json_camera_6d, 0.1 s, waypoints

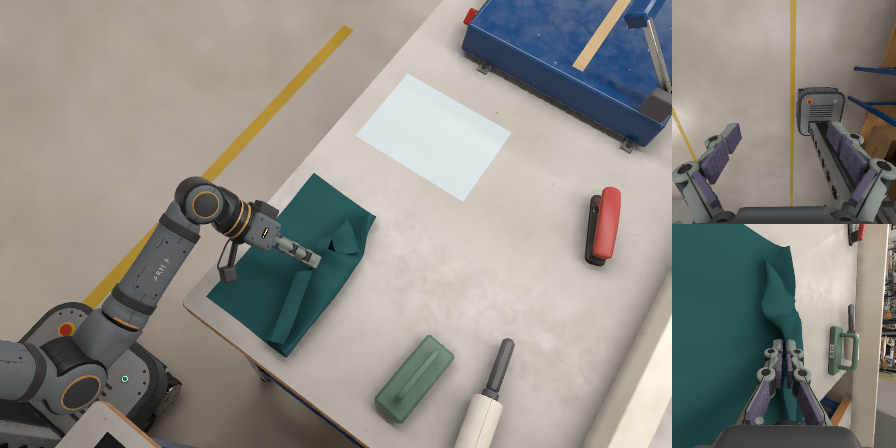R -49 61 993, 72 43 54, 54 13 -83, 3. L -790 -345 973, -2 41 91, 81 54 -23, 106. Camera 975, 1 -41 -91
{"right": {"position": [-0.049, 0.061, 0.993], "rotation": [0.429, -0.892, 0.139, 0.542, 0.131, -0.830], "gripper": 0.003}, "left": {"position": [-0.790, -0.345, 0.973], "rotation": [0.585, -0.735, 0.342, 0.811, 0.538, -0.230], "gripper": 0.106}}

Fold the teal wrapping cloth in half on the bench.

{"right": {"position": [-0.074, 0.042, 1.005], "rotation": [0.434, -0.890, 0.140, 0.552, 0.140, -0.822], "gripper": 0.006}, "left": {"position": [-0.789, -0.344, 0.972], "rotation": [0.585, -0.735, 0.342, 0.811, 0.538, -0.230], "gripper": 0.106}}
